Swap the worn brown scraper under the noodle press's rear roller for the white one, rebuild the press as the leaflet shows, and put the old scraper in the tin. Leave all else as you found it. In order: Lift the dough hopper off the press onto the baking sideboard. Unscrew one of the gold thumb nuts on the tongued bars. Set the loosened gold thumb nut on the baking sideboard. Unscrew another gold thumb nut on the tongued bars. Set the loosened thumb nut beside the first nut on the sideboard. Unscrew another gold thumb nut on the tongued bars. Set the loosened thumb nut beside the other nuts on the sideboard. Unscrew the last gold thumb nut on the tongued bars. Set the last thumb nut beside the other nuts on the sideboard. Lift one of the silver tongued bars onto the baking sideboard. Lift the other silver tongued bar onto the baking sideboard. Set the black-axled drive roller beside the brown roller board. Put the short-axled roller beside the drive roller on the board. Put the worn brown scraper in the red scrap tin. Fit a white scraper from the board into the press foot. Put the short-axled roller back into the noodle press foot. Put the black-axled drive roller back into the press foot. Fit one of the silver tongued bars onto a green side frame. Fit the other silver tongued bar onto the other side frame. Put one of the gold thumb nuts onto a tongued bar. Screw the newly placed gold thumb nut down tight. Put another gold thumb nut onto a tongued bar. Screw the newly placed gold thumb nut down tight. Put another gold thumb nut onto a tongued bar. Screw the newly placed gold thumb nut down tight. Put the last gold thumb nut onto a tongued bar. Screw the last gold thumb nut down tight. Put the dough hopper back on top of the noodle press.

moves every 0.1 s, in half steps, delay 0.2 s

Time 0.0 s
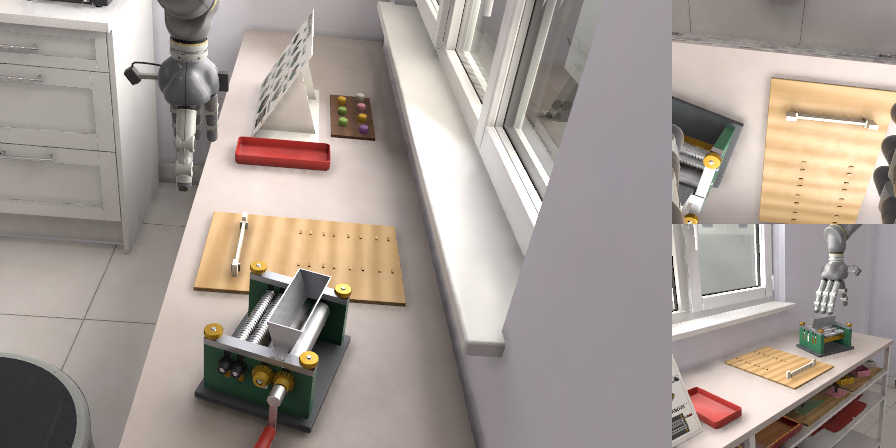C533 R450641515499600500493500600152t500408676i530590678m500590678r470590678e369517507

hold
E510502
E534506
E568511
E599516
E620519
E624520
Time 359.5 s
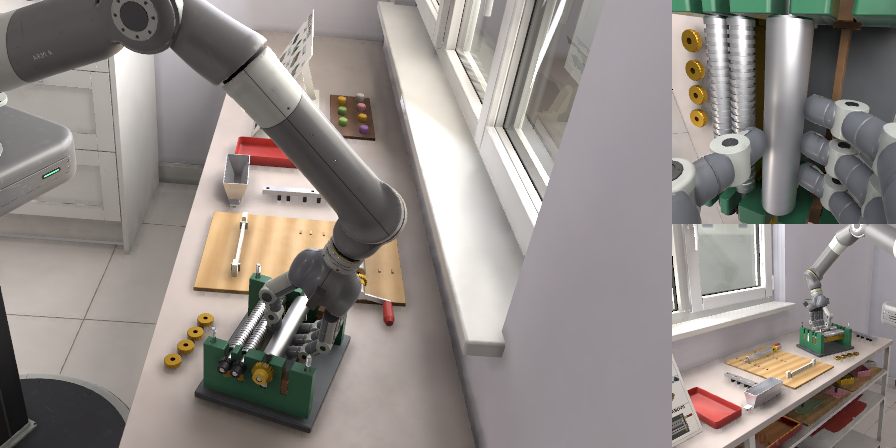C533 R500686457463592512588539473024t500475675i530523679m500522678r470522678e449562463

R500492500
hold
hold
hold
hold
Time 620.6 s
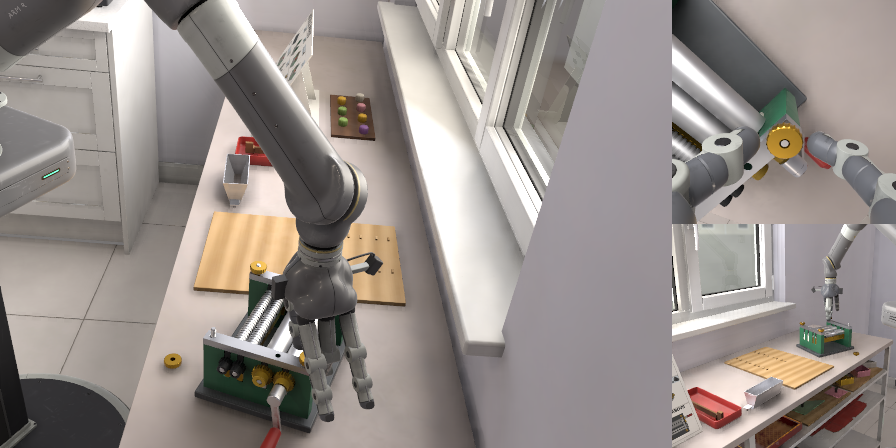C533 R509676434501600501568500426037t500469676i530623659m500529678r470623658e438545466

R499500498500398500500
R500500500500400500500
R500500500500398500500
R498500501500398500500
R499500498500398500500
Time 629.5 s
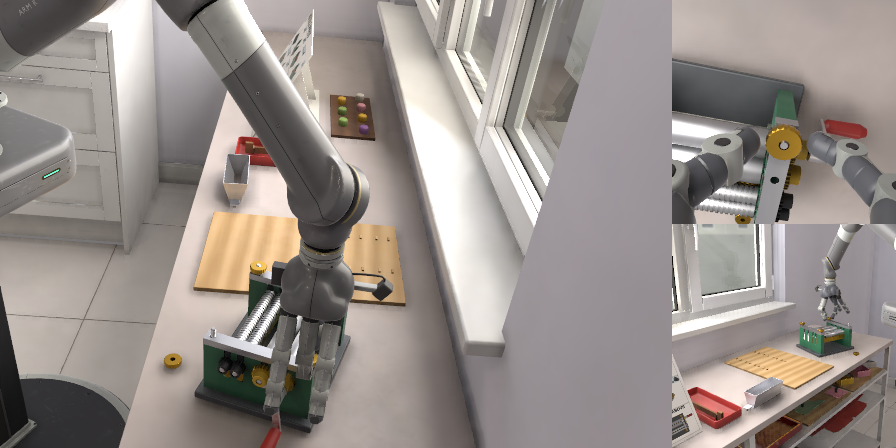C533 R510677434501600500505500400037t500469676i530625657m500529678r470623659e441547472

R500498500500398500500r500505496
R499500498500398500500
R498500499500400500500r500503497
R498500501501400502500
R500500500501398502500
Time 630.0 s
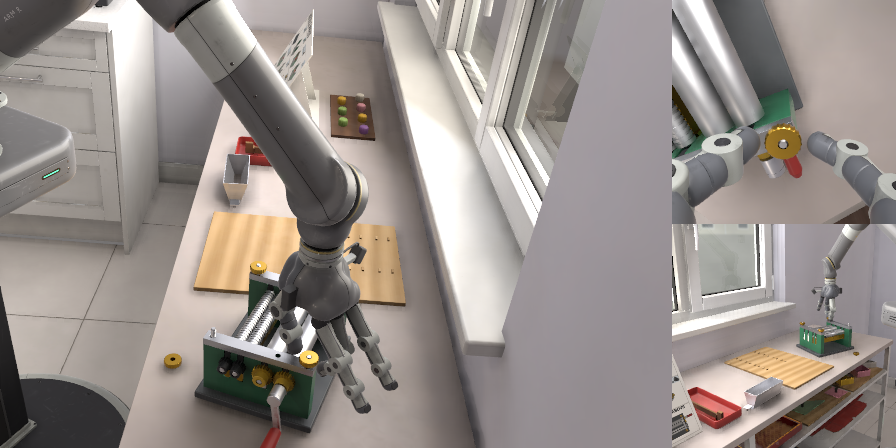C533 R509676434500600500591500458037t500469676i530624657m500529678r470625656e437545462

R500500500500398500500
R500500500502398499500
R500500500502398499500
R500500500500398500500
R500500500500400500500
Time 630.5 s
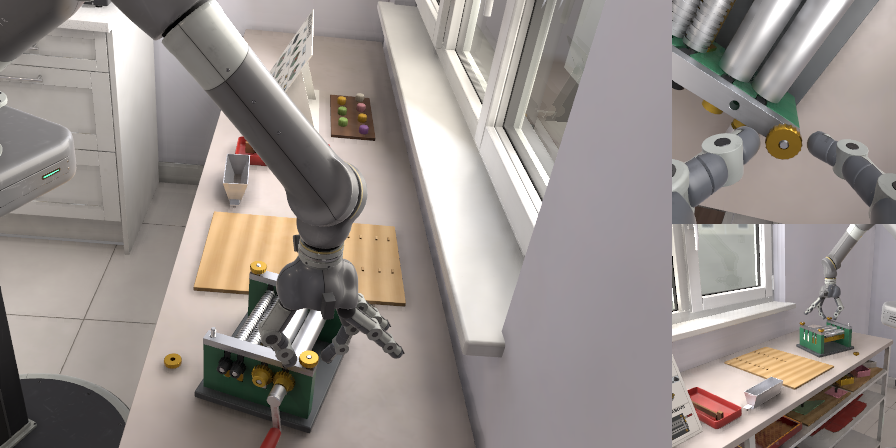C533 R508677433500600501589500545037t500469676i530624657m500529678r470625657e434545452

R500500500500400500500
R499500498500398500500
R500500500500398500500
R501500502500398500500
R500500500500398500500
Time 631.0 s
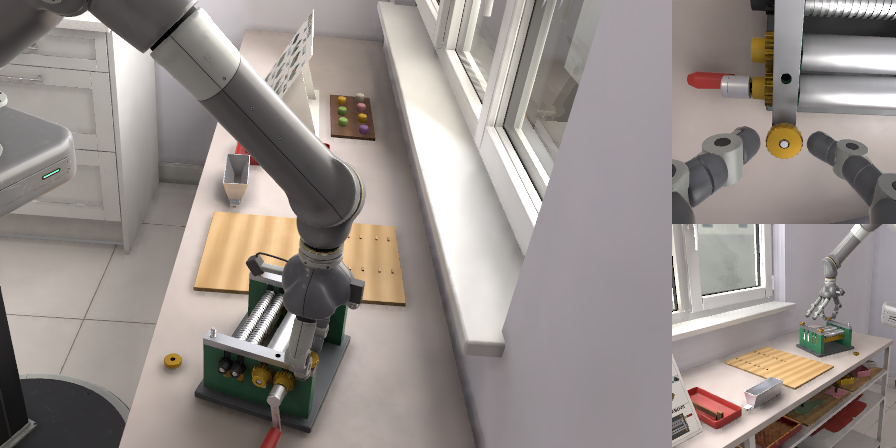C533 R509676433500600500501500600037t500469676i530624657m500529678r470625657e431547443

R500500500500398500500
R500500500500400500500
R500500500500406500500
R499500498500442500500
hold
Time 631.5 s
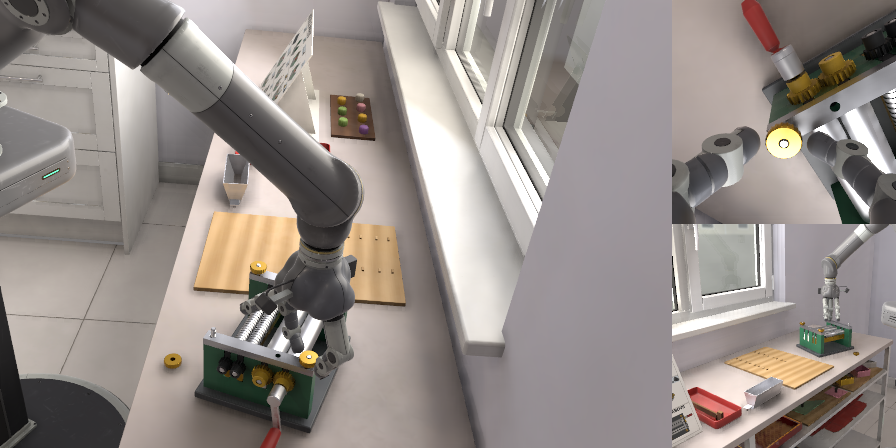C533 R509676433500600499424500565037t500469676i530624657m500529678r470625657e428550435

hold
hold
Rt500504500m500495500
R500500500500500500500
Rt500504500m500495500
